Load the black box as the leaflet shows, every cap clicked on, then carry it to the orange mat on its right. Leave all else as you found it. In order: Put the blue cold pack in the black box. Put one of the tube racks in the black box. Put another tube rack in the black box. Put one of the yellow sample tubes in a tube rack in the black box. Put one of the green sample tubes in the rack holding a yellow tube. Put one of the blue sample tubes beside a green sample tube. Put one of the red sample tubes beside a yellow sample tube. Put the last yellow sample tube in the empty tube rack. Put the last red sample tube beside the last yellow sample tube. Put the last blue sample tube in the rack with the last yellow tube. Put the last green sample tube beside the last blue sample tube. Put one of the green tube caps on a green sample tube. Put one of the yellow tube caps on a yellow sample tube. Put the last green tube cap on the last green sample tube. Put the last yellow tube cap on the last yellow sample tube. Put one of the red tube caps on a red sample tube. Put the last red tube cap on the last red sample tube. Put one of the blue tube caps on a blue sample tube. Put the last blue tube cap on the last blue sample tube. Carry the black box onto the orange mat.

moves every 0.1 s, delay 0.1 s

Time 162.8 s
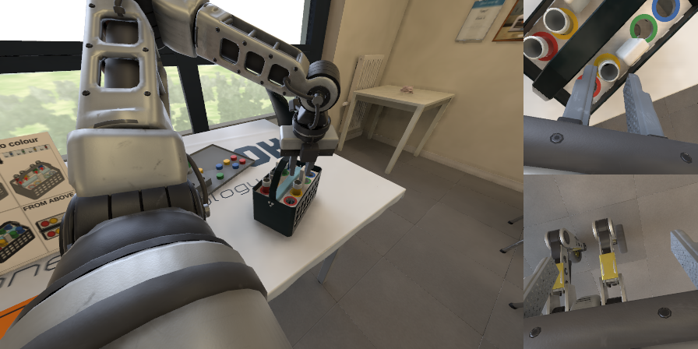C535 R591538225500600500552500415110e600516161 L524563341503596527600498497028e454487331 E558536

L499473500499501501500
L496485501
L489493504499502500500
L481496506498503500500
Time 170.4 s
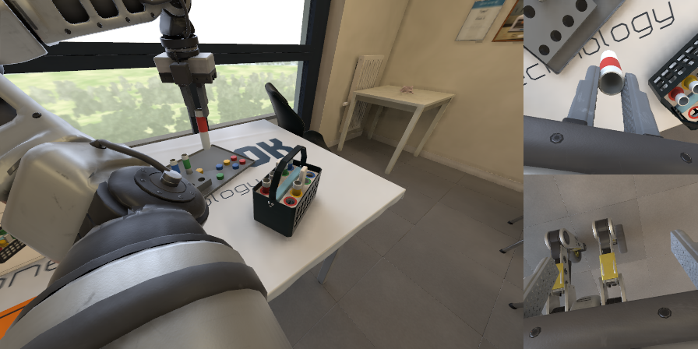C535 R591538225500600500552500415110e600516161 L460535364500599517600501493023e413498304 E558536

L548494483500495499500
L546495482500495499500
L542494480500495499500
L539494478500495499500e523483508
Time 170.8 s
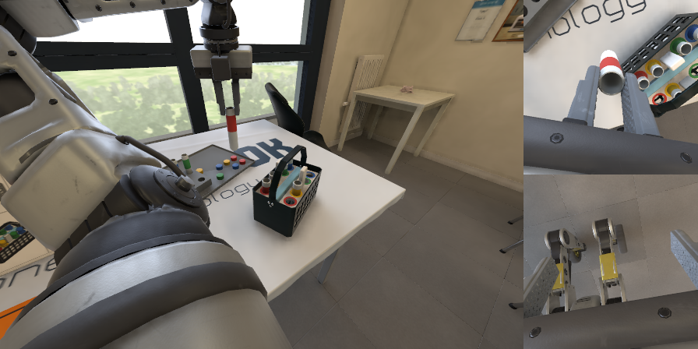C535 R591538225500600500552500415110e600516161 L483532355499598517600500501023e422490310 E558536

L538494477500495499500e522489513
L538494477500495499500e524489512
L537496477500495499500e526489512
L536498476500495500500e527491513
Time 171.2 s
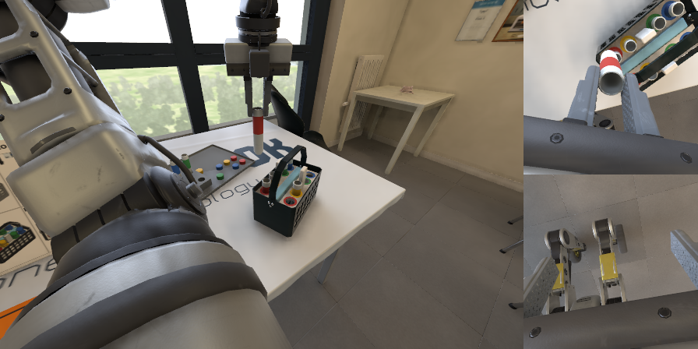C535 R591538225500600500552500415110e600516161 L499529345498598517600500509023e432484314 E558536

L537502475e529491513
L536509476499498499500e530494513
L527519483
L514530492e512503510
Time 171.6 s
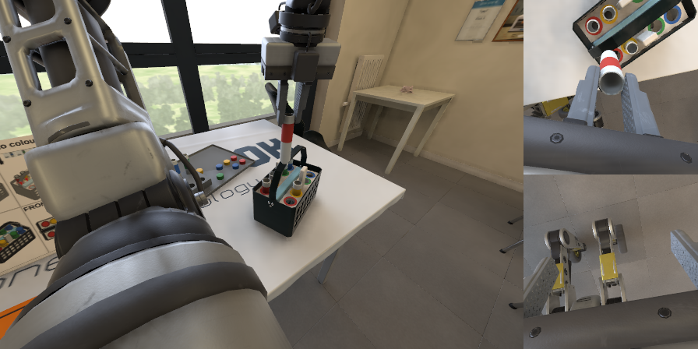C535 R591538225500600500552500415110e600516161 L515530335497598517599501514023e444480320 E558536

L506539498
L502544500
L500539500
L499529500
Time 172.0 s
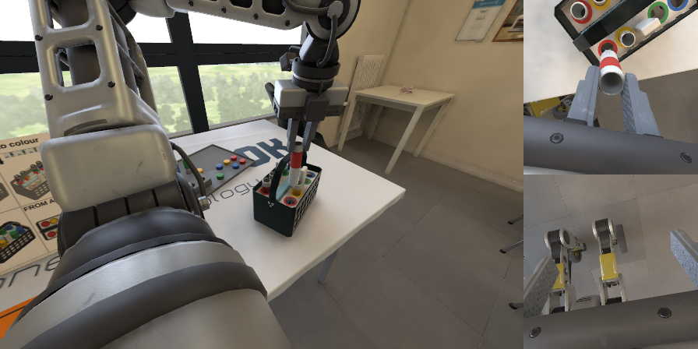C535 R591538225500600500552500415110e600516161 L519546332497599517599500515023e448482324 E558536

L500518500
L500511500
L500505500
hold
